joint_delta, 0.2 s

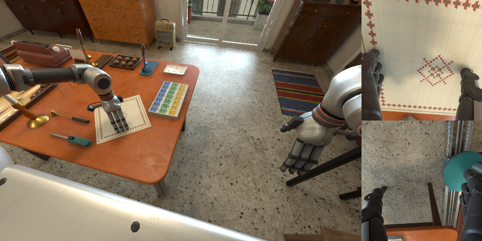R joints 82 61 -75 143 94 -98 -98, 418 -262 174, 0 0 -100, -100 1 0, 126, tips 0 -75 145, 23 74 147, 0 74 147, -23 74 147. L joints 97 69 -120 94 -89 66 64, 494 441 17, 0 0 -100, 77 64 0, 126, tips 0 76 145, 23 -74 147, 0 -74 147, -23 -74 146. Torso joints 583. Base. Head 14 52. Camera 123 19 586, 60 15 -79, 25 -97 0

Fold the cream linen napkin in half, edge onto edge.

R500500500500501500500500 L511507487542487498536500t500500500i500500500m500500500r500500500 B500500500
